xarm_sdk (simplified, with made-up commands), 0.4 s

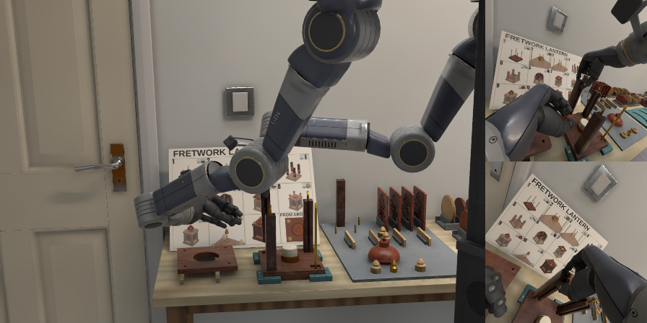R 540 53 191, 18 -12 -98, 84 -49 21, 9, tips 16 29 124, 15 62 126, 7 45 62, -10 43 56, -22 42 51. L 502 167 146, -36 -79 -49, -83 51 -22, 11, tips 15 -34 124, 21 -60 126, 4 -60 125, -12 -60 122, -28 -62 109. Base. Camera -662 887 581, 82 -53 -21, -54 -84 -3
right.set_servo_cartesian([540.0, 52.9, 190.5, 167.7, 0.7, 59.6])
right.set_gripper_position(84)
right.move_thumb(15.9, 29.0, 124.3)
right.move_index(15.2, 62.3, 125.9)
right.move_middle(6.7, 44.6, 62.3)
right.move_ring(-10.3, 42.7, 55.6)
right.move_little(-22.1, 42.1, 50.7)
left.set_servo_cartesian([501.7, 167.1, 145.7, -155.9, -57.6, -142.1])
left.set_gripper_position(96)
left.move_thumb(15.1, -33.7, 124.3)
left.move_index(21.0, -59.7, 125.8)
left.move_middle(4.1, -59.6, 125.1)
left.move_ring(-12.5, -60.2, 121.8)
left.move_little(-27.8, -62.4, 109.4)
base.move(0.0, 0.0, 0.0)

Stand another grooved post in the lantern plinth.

right.set_servo_cartesian([540.5, 52.9, 152.2, 167.8, 0.5, 59.7])
right.set_gripper_position(0)
right.move_thumb(17.4, 44.7, 119.4)
right.move_index(18.2, 46.3, 119.9)
right.move_middle(6.6, 44.6, 62.3)
right.move_ring(-10.4, 43.0, 55.3)
right.move_little(-21.7, 42.1, 50.7)
left.set_servo_cartesian([502.0, 167.3, 145.6, -156.0, -57.6, -142.1])
left.set_gripper_position(93)
left.move_thumb(15.2, -33.8, 124.3)
left.move_index(21.0, -59.6, 125.8)
left.move_middle(4.1, -59.2, 125.6)
base.move(-0.1, 0.0, 0.0)
